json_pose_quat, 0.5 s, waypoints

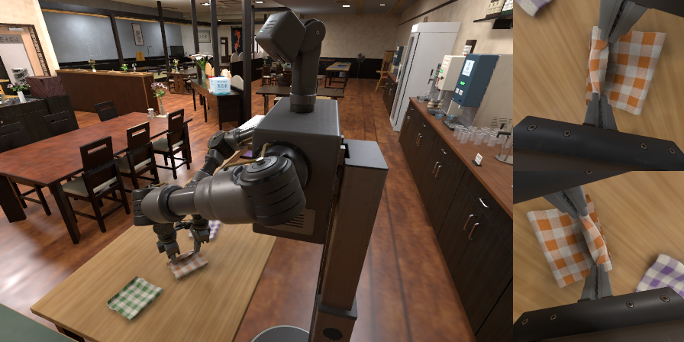R 460 -95 36, 19 7 -98, 73 -68 9, 2. L 524 -14 36, 2 -9 -100, -73 68 -8, 3. Base. Camera -3 654 841, 23 -86 -45, -97 -26 0
{"right": {"position": [0.460, -0.095, 0.036], "rotation": [0.006, 0.911, 0.400, 0.099], "gripper": 0.002}, "left": {"position": [0.524, -0.014, 0.036], "rotation": [0.008, 0.395, -0.917, 0.048], "gripper": 0.003}, "base": [0.000, 0.000, 0.000]}

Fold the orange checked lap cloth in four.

{"right": {"position": [0.460, -0.097, 0.028], "rotation": [0.006, 0.911, 0.400, 0.100], "gripper": 0.000}, "left": {"position": [0.525, -0.016, 0.030], "rotation": [0.007, 0.396, -0.917, 0.049], "gripper": 0.006}}
